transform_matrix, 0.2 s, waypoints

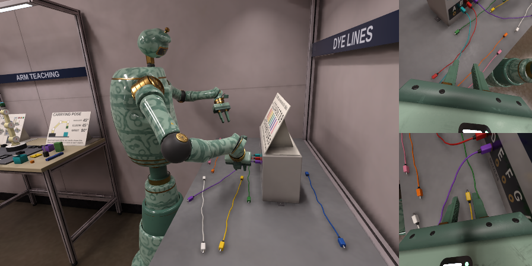R 417 -204 73, 24 57 -78, 92 -40 -1, 30. L 441 230 205, 16 -59 -79, -97 -26 -1, 30. Base. Camera 182 -1105 528, 6 96 -28, 99 -8 -8
right matrix: 0.316 0.918 0.241 0.417 0.717 -0.398 0.573 -0.204 0.622 -0.008 -0.783 0.073; gripper: 0.030
left matrix: 0.200 -0.966 0.162 0.441 -0.763 -0.257 -0.593 0.230 0.615 -0.005 -0.789 0.205; gripper: 0.030
base: 0.000 0.000 0.000

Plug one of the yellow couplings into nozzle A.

right matrix: 0.317 0.917 0.241 0.421 0.717 -0.398 0.573 -0.200 0.621 -0.008 -0.783 0.052
